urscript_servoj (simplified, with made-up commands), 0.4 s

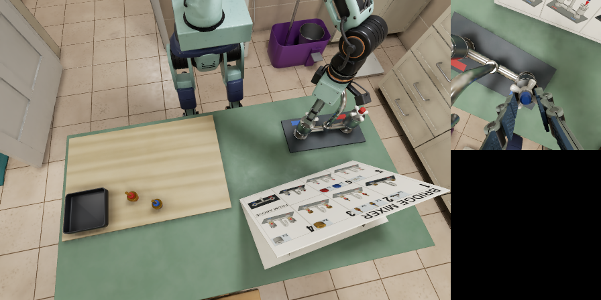R joints -27 33 4 95 -3 52 -9, 480 264 1022, 0 0 -100, 66 -75 0, 32. Torso joints 430. Base. Camera 804 -84 1639, -39 8 -92, 20 98 1
servoj([-0.4742, 0.5726, 0.0766, 1.6579, -0.0535, 0.9127, -0.1562])
rq_move(196)
set_torso([0.430])
set_base([0.000, 0.000, 0.0000])

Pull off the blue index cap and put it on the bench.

servoj([-0.4737, 0.5743, 0.0764, 1.6575, -0.0537, 0.9087, -0.1567])
rq_move(238)
set_base([0.000, 0.000, 0.0001])
